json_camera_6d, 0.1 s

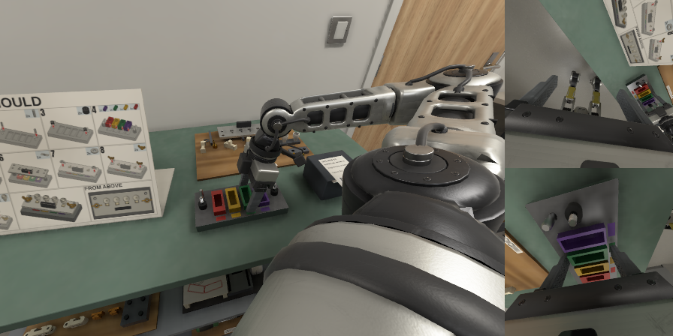R -13 66 488, -28 78 56, 25 62 -74, 76. L -341 1 153, 0 77 64, 59 -51 62, 110. Base. Head -53 40. Camera 404, 0 -77 -64
{"right": {"position": [-0.013, 0.066, 0.488], "rotation": [0.927, 0.072, 0.368, 0.247, 0.622, -0.743], "gripper": 0.076}, "left": {"position": [-0.341, 0.001, 0.153], "rotation": [-0.804, -0.381, 0.457, 0.595, -0.515, 0.617], "gripper": 0.110}, "base": [0.000, 0.000, 0.000], "head": [-0.932, 0.694]}

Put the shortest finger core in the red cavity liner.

{"right": {"position": [-0.013, 0.056, 0.480], "rotation": [0.927, 0.072, 0.368, 0.247, 0.622, -0.743], "gripper": 0.076}, "left": {"position": [-0.341, 0.001, 0.153], "rotation": [-0.804, -0.381, 0.457, 0.595, -0.515, 0.617], "gripper": 0.110}, "base": [0.000, 0.000, 0.000], "head": [-0.932, 0.694]}
